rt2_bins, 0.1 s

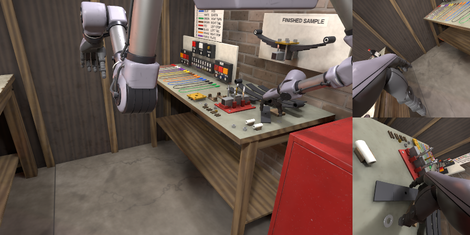R 274 -462 898, 9 -36 -93, 98 19 2, 56, tips 15 -1 125, 25 96 127, 5 43 74, -11 40 66, -27 38 60. L 439 298 1143, 0 0 -100, -100 0 0, 96, tips 15 12 123, 26 -105 124, 5 -106 125, -16 -106 122, -40 -102 103. Base. Camera -473 443 1353, 81 -41 -41, -45 -89 -1

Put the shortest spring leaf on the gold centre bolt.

0 132 129 127 126 130 143 120 128 130 128 128 126 128 128 128 128 128 128 128 128 128 128 128 128 128 128 128 128 0 128 128 128 128 128 128 128 128 128 128 128 128 128 128 128 128 128 128
